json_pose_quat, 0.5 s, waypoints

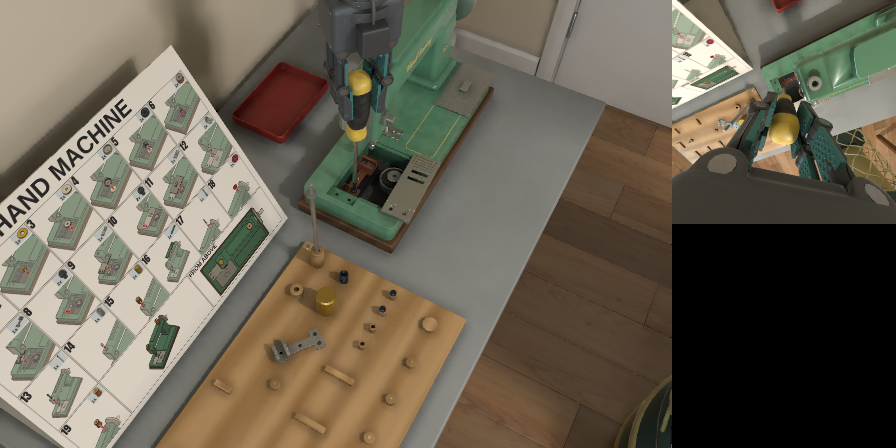R 887 14 238, 0 2 -100, -81 -59 -1, 28. Base. Camera 727 605 840, 17 -54 -82, -96 -29 -1
{"arm": {"position": [0.887, 0.014, 0.238], "rotation": [0.007, -0.893, 0.451, 0.003], "gripper": 0.028}, "base": [0.000, 0.000, 0.000]}

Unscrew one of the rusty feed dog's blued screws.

{"arm": {"position": [0.888, 0.013, 0.238], "rotation": [0.004, -0.866, 0.501, 0.006], "gripper": 0.000}}
